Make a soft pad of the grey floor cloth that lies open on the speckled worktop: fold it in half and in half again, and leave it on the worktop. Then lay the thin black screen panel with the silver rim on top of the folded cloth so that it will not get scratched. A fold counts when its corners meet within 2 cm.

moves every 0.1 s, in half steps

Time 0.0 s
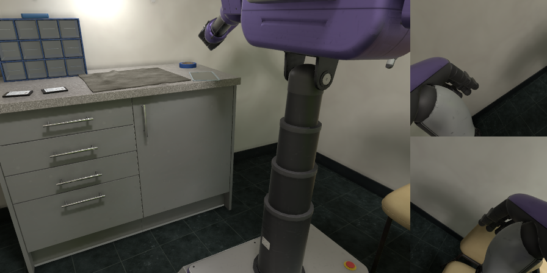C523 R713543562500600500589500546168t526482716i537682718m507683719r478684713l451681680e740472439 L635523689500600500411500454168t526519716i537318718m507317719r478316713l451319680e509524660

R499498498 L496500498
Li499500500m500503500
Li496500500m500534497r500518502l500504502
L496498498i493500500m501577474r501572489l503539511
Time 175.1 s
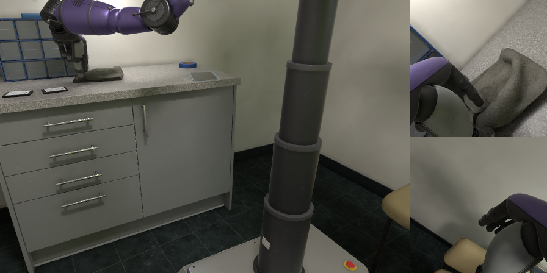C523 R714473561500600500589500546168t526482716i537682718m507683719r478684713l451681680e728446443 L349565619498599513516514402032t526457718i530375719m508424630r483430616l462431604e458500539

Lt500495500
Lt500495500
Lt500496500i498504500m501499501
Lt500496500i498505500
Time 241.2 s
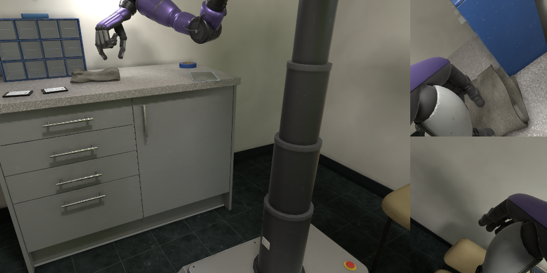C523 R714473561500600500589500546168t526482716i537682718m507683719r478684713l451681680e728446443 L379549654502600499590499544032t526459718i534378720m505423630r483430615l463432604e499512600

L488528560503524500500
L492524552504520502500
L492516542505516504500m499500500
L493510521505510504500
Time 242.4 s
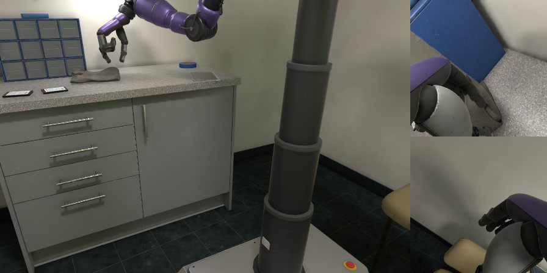C523 R714473561500600500589500546168t526482716i537682718m507683719r478684713l451681680e728446443 L377555667506600496599494514024t527453718i536381720m503425629r483430615l463432604e493510598

L492500506496530488500t500496500
L492498506496530488500t500499500i499500499
L495498506496530488500t500488497i500510496m500499498r500499497l500499497
L495500506496530488500t499499500i498501499m499499502r500499500l500499500
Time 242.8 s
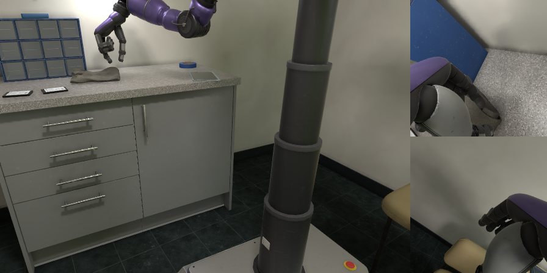C523 R714473561500600500589500546168t526482716i537682718m507683719r478684713l451681680e728446443 L377555669514598488598484491018t527448717i536384719m504425628r483430615l463432604e486507597

L495502506496530488500t500502500m499499502r500500501l500500501
L495500506497530490500t501493498i500503499m500499500r500500499l501500499
L492500506497530490500t502477493i502518494m500500495r500500495l501499496
L495500506497530490500t503469490i503527491m500501494
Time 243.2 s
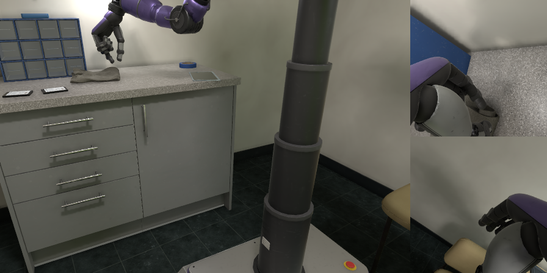C523 R714473561500600500589500546168t526482716i537682718m507683719r478684713l451681680e728446443 L376555670520596479591474469004t528437714i537390717m503425626r483429613l463431602e478503596

L495500506496530488500t502479493i502520494m500501494r500500495l501499496
L493500508496530488500t501490497i499509497m500500494r500499495l501499496
L493500508497530490500t497526508i493479507m499499507r500500506l500501505
L495502506497530490500
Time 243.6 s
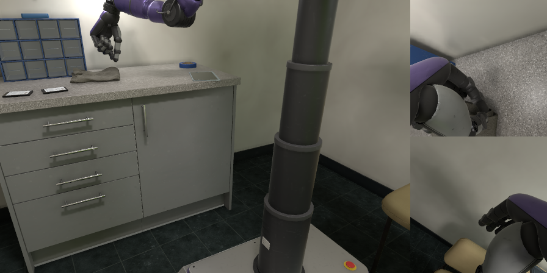C523 R714473561500600500589500546168t526482716i537682718m507683719r478684713l451681680e728446443 L376555671523592469578464449000t528426711i537401714m503425622r483429609l463430598e469496597

L496500508497528490500i495483505
L496500508499528488500i498496501
L495500506499530488500
L495502506497530490500i499499500m499499501
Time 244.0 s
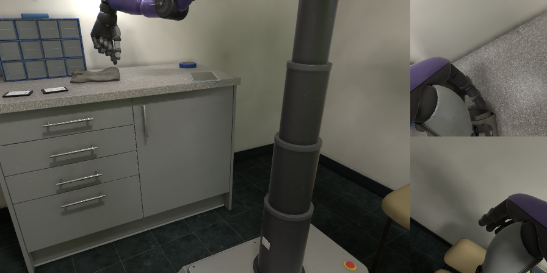C523 R714473561500600500589500546168t526482716i537682718m507683719r478684713l451681680e728446443 L376555672523588459560454434019t526449718i535384720m504425629r483429616l463431604e461488600

L496500508497528490500
L495500506498528491500
L493500508498530491500t501499500i499495500
L492504506498528491500t501487497i500507497m499500498r500500497l501500498
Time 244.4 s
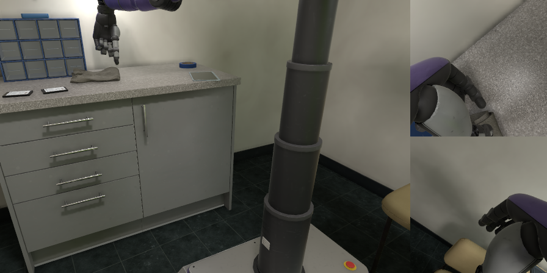C523 R714473561500600500589500546168t526482716i537682718m507683719r478684713l451681680e728446443 L376555673521585451541447426019t526449718i536383720m504424629r483429616l463431604e454477604

L487510503498522494500t503475493i502520494m500500495r500500495l501499495
L480520500499516496500t503468489i503530490m500501494r500500495
L475528497t502478492i502522493m500501494r500500495l501499496
L468530495t501491497i501509497m500500494r500499495l501499496
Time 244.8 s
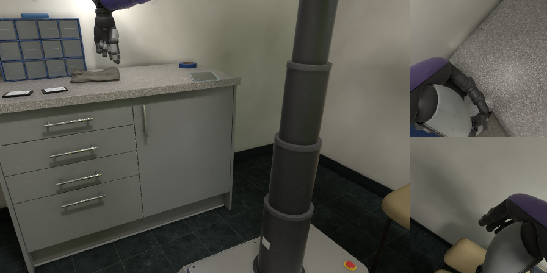C523 R714473561500600500589500546168t526482716i537682718m507683719r478684713l451681680e728446443 L374559673519581444524441423000t529423710i540404713m503425623r483429610l463430599e449464610

L467528493506500505500t497526508i494478507m499499507r500500506l500502505
L466524496
L474516500t498523506i493482505
hold
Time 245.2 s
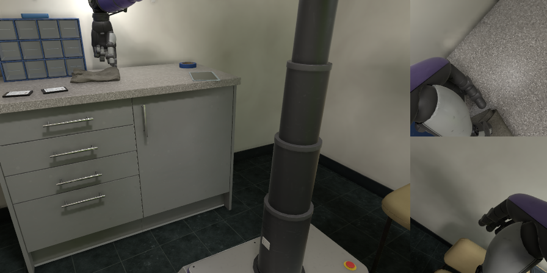C523 R714473561500600500589500546168t526482716i537682718m507683719r478684713l451681680e728446443 L371564672518582445524442422017t526447718i536384720m503424629r483429616l463432604e446459611

Li497498500
Li498499500
L492504499i499499500
Li499500500
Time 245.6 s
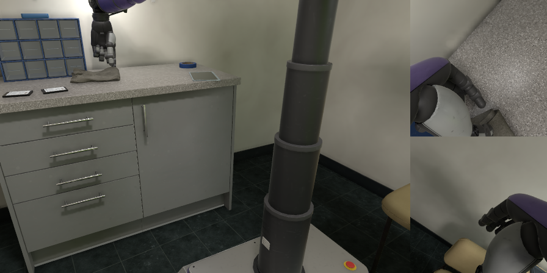C523 R714473561500600500589500546168t526482716i537682718m507683719r478684713l451681680e728446443 L370564672517583446525444421020t526449718i535382720m503424629r483429616l463432604e447462609

Lt501491498i500503498m499499499r500500498l501499499
Lt502479494i502515495m500500495r500500495l501499496
Lt503468490i503526492m500501494l501499495
Lt502474491i502523493m500501494r500500495l501499496
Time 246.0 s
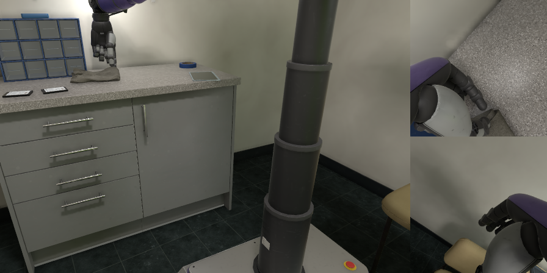C523 R714473561500600500589500546168t526482716i537682718m507683719r478684713l451681680e728446443 L370564672517583446525444421000t528429712i538397715m503425625r483429612l463431601e447462609

Lt501486495i499513496m501500494r500500495l501499496
Lt498527508i492476506m502500499r500500499l501500500
L492502496i491481506m503499509r500500507l500501506
L490502487497500500500i492484505m503499510
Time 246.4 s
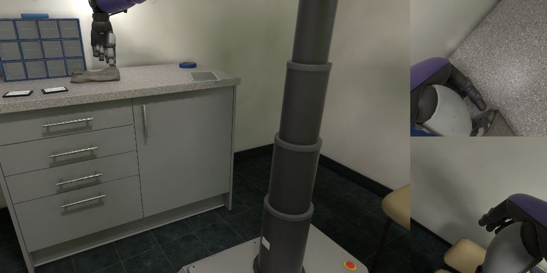C523 R714473561500600500589500546168t526482716i537682718m507683719r478684713l451681680e728446443 L370564672517583446525444421000t528434714i535391717m505425621r483429609l463431598e447463609

L491504479i496497501
L494502476i497502500m502499502
L498504478i498504500
L500502480m501499501
